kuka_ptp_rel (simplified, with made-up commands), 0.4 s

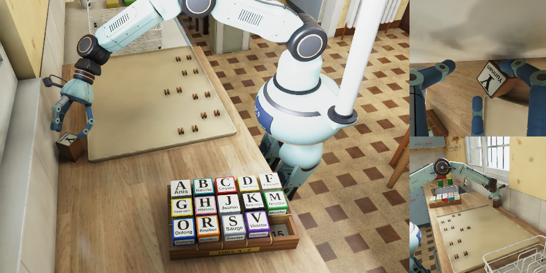R joints 8 56 62 66 49 78, 767 64 106, 49 62 -62, -38 -48 -79, 74, tips 0 -45 147, 39 22 146, -39 22 146. Torso joints 322. Base. Camera 575 886 764, -20 -70 -68, -96 27 0

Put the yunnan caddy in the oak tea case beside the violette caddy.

PTP_REL {A1 -0.03, A2 1.46, A3 0.15, A4 1.34, A5 -0.67, A6 -1.99}
GRIP(63.9)
SET_thumb({thumb_x 0.0, thumb_y 6.1, thumb_z -0.5})
SET_index({index_x -6.7, index_y -3.7, index_z -0.5})
SET_middle({middle_x 7.2, middle_y -3.2, middle_z -0.5})
